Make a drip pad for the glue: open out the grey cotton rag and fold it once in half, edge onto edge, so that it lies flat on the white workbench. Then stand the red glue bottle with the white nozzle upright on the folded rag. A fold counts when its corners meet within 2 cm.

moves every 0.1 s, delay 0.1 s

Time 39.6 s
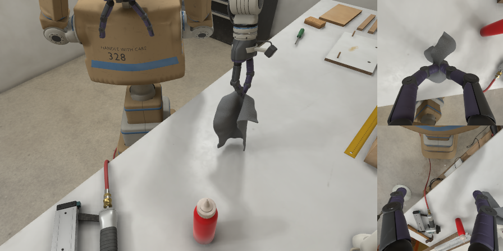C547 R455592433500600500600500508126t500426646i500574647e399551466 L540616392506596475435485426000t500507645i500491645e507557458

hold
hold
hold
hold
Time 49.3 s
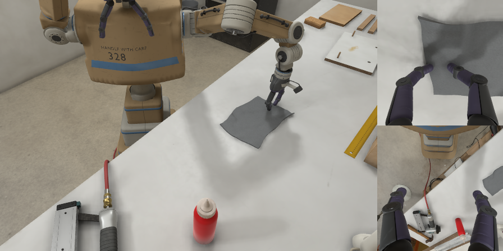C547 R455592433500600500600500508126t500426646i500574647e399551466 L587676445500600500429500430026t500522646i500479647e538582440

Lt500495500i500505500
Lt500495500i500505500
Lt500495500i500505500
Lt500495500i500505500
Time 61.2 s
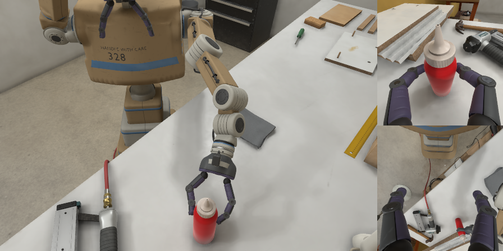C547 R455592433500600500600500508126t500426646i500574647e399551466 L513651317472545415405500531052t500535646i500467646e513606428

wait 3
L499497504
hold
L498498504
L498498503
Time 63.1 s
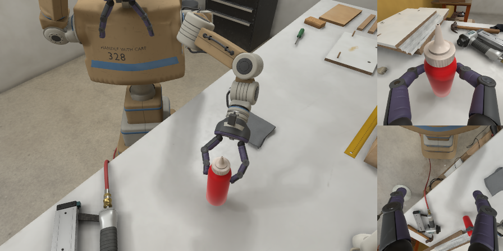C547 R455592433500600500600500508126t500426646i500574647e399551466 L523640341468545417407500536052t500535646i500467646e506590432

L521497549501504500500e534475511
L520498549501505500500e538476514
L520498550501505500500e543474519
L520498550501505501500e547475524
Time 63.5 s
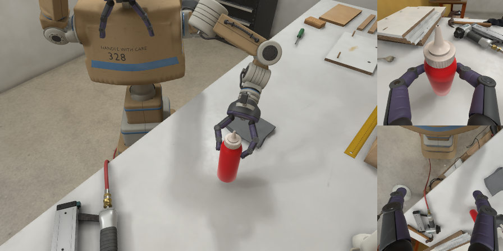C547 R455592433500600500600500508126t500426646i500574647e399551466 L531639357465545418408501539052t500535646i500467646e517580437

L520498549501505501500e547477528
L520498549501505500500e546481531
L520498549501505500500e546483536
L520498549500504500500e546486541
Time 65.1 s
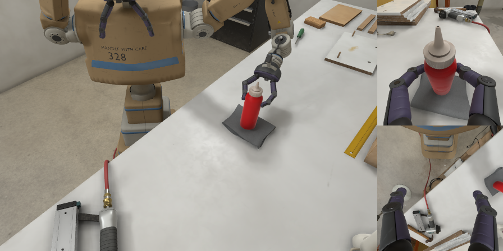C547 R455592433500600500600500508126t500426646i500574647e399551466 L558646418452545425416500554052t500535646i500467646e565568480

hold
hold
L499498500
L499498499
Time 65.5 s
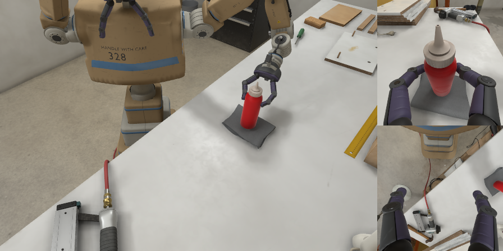C547 R455592433500600500600500508126t500426646i500574647e399551466 L558646418452545425416500554052t500535646i500467646e565568480

hold
hold
hold
L499499501
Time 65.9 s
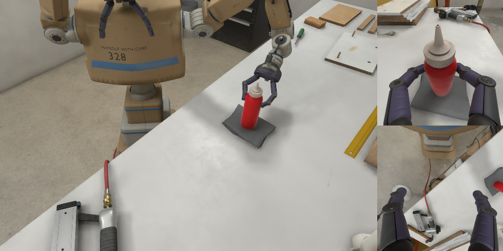C547 R455592433500600500600500508126t500426646i500574647e399551466 L558646417452545425416500554052t500535646i500467646e565568480

L499501501
L499503501
L499504501
L499503501
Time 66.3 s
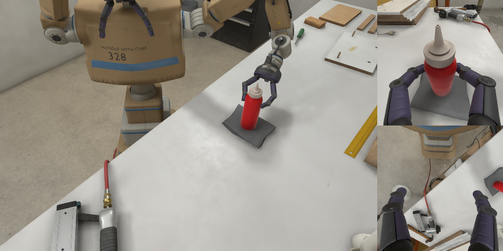C547 R455592433500600500600500508126t500426646i500574647e399551466 L558647417452545425416500554052t500535646i500467646e566569479

L499503502
L498503502
L498504501
L499504501
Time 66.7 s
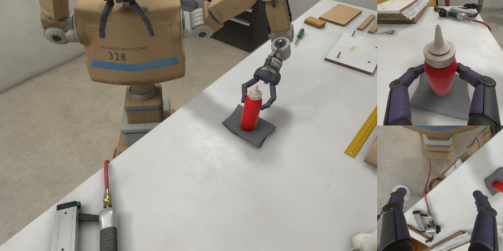C547 R455592433500600500600500508126t500426646i500574647e399551466 L558649417452545425416500554052t500535646i500467646e567571479

L499497501
hold
L499497501
hold
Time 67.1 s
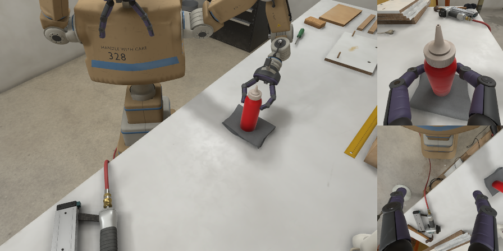C547 R455592433500600500600500508126t500426646i500574647e399551466 L558649417452545425416501554052t500535646i500467646e567571479

hold
hold
Lt500487498i500520496
Lt500499500i500502500
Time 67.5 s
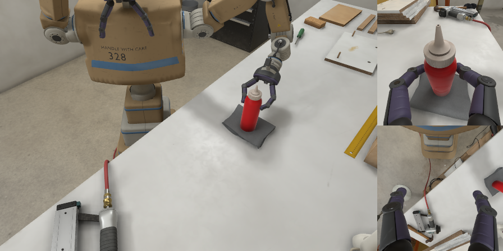C547 R455592433500600500600500508126t500426646i500574647e399551466 L558649417452545425416500554052t500535646i500467646e567571479

Lt500502500i500498500
Lt500504500i500497500
Lt500509500i500491500
L499499501t500518500i500480500
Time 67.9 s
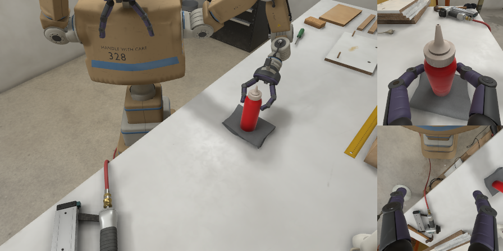C547 R455592433500600500600500508126t500426646i500574647e399551466 L558649417452545425416500554057t500538646i500464647e566571479

Lt500514500i500484500
Lt500507500
Li500498500
hold
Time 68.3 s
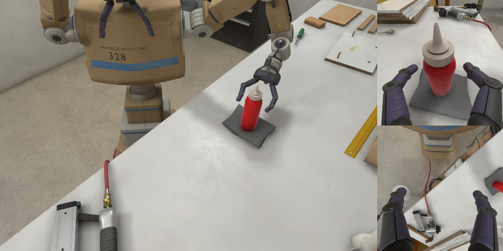C547 R455592433500600500600500508126t500426646i500574647e399551466 L558650417452545425416500554090t500554646i500447647e567571479

L499492501503500498500
L499480502509500495500
L499469502514500491500
L498465502515500490500
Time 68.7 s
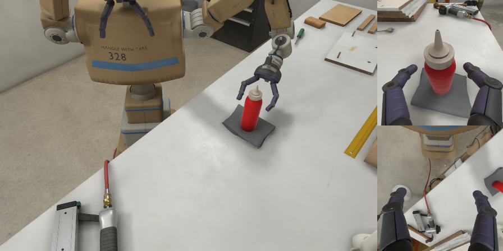C547 R455592433500600500600500508126t500426646i500574647e399551466 L558648417453548426416500554090t500554646i500447647e562566478

L499466502515500490500
L500466502515500490500
L500466502516500490500
L499466502516500490500e468487502
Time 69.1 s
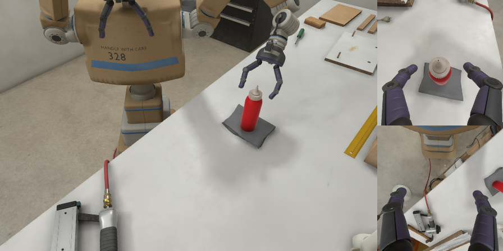C547 R455592433500600500600500508126t500426646i500574647e399551466 L559634418463571441416501554090t500554646i500447647e542553476

L499467502515500490500
L499466502515500490500
L499472501513500492500
L499484501
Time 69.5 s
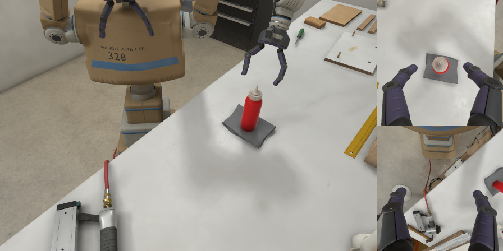C547 R455592433500600500600500508126t500426646i500574647e399551466 L559622419473586456415501553090t500554646i500447647e529548477

hold
hold
hold
hold
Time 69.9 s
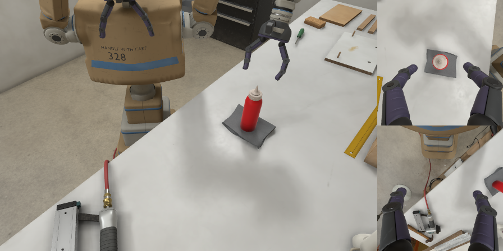C547 R455592433500600500600500508126t500426646i500574647e399551466 L559617420477590464416500553090t500554646i500447647e528548477

hold
hold
hold
hold
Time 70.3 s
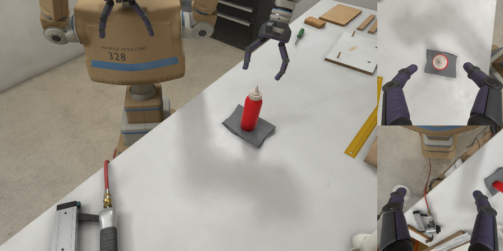C547 R455592433500600500600500508126t500426646i500574647e399551466 L559617420477590464416500554090t500554646i500447647e528548477

hold
hold
hold
hold
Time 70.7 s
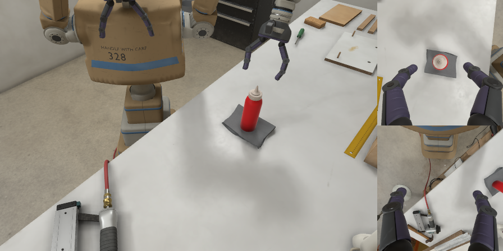C547 R455592433500600500600500508126t500426646i500574647e399551466 L559617420477590464416500554090t500554646i500447647e528548477

done
